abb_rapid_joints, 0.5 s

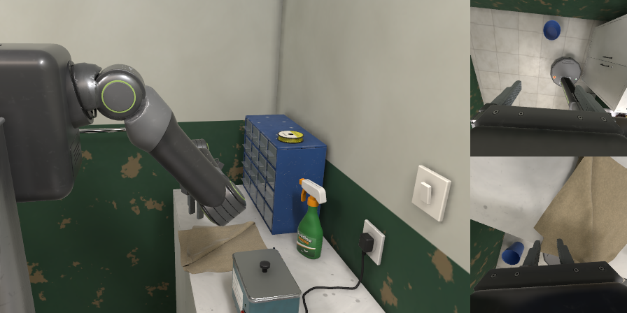R joints 0 39 103 39 -100 69, 390 -425 973, 0 0 -100, -87 -49 0, 33. L joints 7 145 135 -41 61 -151, 311 320 1370, 0 0 -100, 0 -100 0, 110. Torso joints 921. Camera -749 -281 1576, 92 -22 -34, -22 -98 3
T_ROB_R: MoveAbsJ [0.1,38.6,102.8,39.3,-100.1,69.0], vmax, fine, tool0;
T_ROB_R: g_MoveTo 33.2;
T_ROB_L: MoveAbsJ [6.9,145.0,134.7,-40.8,60.6,-150.7], vmax, fine, tool0;
T_ROB_L: g_MoveTo 110.0;
Set_torso [920.8];

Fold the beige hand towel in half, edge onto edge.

T_ROB_R: MoveAbsJ [4.7,37.5,97.3,38.2,-100.4,55.8], vmax, fine, tool0;
T_ROB_L: MoveAbsJ [7.1,144.8,134.9,-40.9,60.7,-150.6], vmax, fine, tool0;
